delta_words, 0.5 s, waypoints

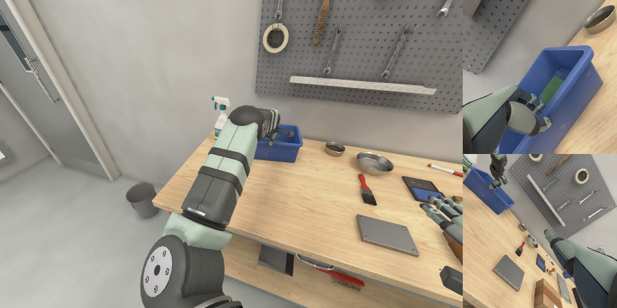R 393 340 169, 15 94 31, 39 -34 85, 25, tips 46 87 63, 23 121 81, 4 128 86, -15 123 80. L 188 467 708, 2 100 6, -27 6 -96, 8, tips 13 -26 104, 17 -48 105, 3 -47 105, -11 -46 102. Camera 582, 0 60 80, 100 0 0

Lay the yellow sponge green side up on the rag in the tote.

R right 0 close 1t501500499i500500500m500499501r500499501 L up 1 near 1 open 3t500501500i500499500m500497500r500498500
